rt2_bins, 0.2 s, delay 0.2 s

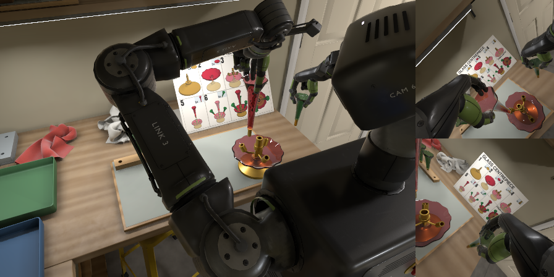R 467 -258 214, 0 1 -100, 96 27 0, 19, tips 14 28 123, 23 62 125, 6 63 125, -10 42 56, -22 42 51. L 435 -47 343, 3 -2 -100, -97 24 -4, 47, tips 15 -16 124, 24 -80 126, 6 -78 125, -10 -43 56, -22 -42 51. Base. Camera -135 324 700, 71 -30 -63, -39 -92 0

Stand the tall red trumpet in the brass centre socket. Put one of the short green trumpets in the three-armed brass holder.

0 128 128 128 126 129 126 243 127 127 129 128 128 128 128 128 128 127 129 127 128 128 128 128 121 122 128 128 128 169 128 128 128 128 128 128 128 128 128 128 128 128 128 128 128 128 128 128
